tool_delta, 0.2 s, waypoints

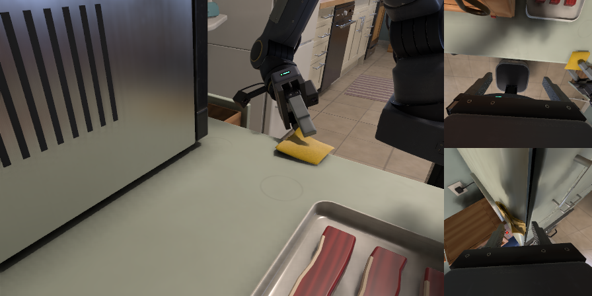R 148 247 464, 19 39 -90, 30 85 44, 58. L 348 76 317, 0 100 0, -82 0 57, 110. Camera 1130, 1 49 87, 100 -2 0

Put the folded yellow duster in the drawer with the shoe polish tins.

R501490501500500500500 L500500500500500500500
